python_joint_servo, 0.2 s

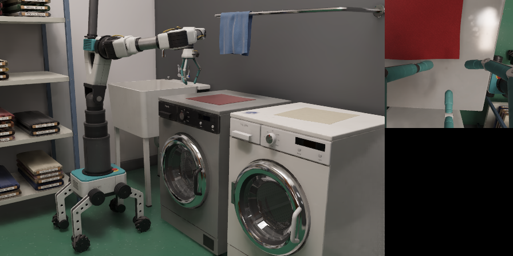R joints 112 63 -99 103 -82 94 66, 498 -285 951, 0 0 -100, -90 45 0, 62, tips 0 -37 199, 33 19 199, -32 18 200. Torso joints 278. Base. Camera -953 -2278 1242, 58 78 -23, 80 -60 0
arm.servo_j([1.958, 1.105, -1.734, 1.800, -1.426, 1.637, 1.151])
arm.gripper.move(0.062)
arm.move_thumb(0.000, -0.037, 0.199)
arm.move_index(0.033, 0.019, 0.199)
arm.move_middle(-0.032, 0.018, 0.200)
torso.move(0.278)
base.move(0.000, 0.000, 0.000)

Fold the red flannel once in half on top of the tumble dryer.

arm.servo_j([1.879, 1.101, -1.757, 1.791, -1.482, 1.550, 1.143])
arm.gripper.move(0.054)
arm.move_thumb(0.000, -0.035, 0.199)
arm.move_index(0.029, 0.017, 0.199)
arm.move_middle(-0.027, 0.015, 0.199)
